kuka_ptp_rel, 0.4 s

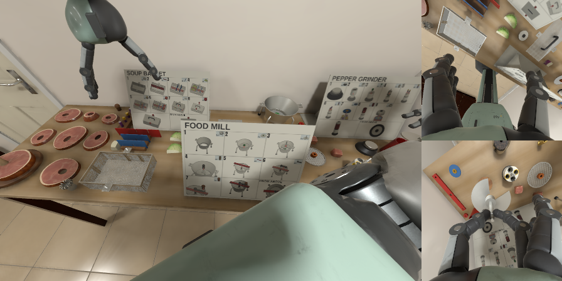R joints 15 138 -72 70 -60 59 11, 72 -806 268, 0 1 -100, 79 62 0, 2, tips 0 -11 144, 23 78 145, 0 9 146, -23 84 143. L joints 148 -6 -127 68 -83 68 -123, 519 -1 395, 0 0 -100, 0 -100 0, 126, tips 0 76 145, 23 -74 147, 0 -74 147, -23 -74 147. Torso joints 705. Base. Camera 121 -39 568, 57 -29 -77, -45 -89 0

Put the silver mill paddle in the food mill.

R: PTP_REL {A1 -4.87, A2 3.04, A3 7.29, A4 6.08, A5 3.78, A6 0.31, A7 -7.75}
R: GRIP(0.0)
L: PTP_REL {A1 0.05, A2 -0.03, A3 0.07, A4 0.03, A5 -0.03, A6 -0.01, A7 0.06}
